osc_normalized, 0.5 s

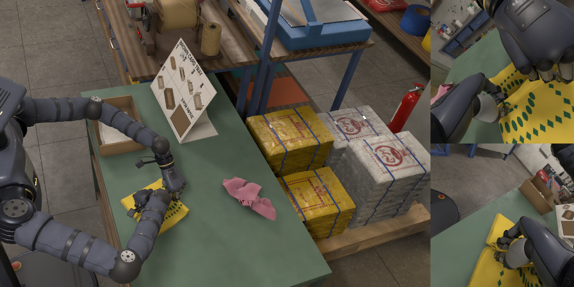R 463 -77 856, 1 2 -100, -26 97 2, 3, tips 14 30 125, 23 47 125, 6 48 125, -10 41 59, -21 40 53. L 589 -45 856, 1 -2 -100, -27 96 -3, 1, tips 13 -34 125, 24 -49 125, 6 -51 125, -10 -41 59, -21 -40 53. Base. Camera 226 -1038 2270, 32 62 -72, 93 -36 11

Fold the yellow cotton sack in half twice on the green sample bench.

[-0.001, -0.001, 0.104, 0.000, 0.000, 0.000, 1.00, 0.009, 0.056, -0.026, -0.007, -0.022, -0.016, -0.002, -0.022, -0.019, 0.001, 0.010, -0.016, -0.002, 0.004, -0.006, -0.001, 0.002, 0.102, 0.000, 0.000, 0.000, 1.00, 0.003, -0.054, -0.028, -0.008, 0.027, -0.011, -0.002, 0.027, -0.017, 0.001, -0.012, -0.016, -0.002, -0.004, -0.006, 0.000, 0.000, 0.000]
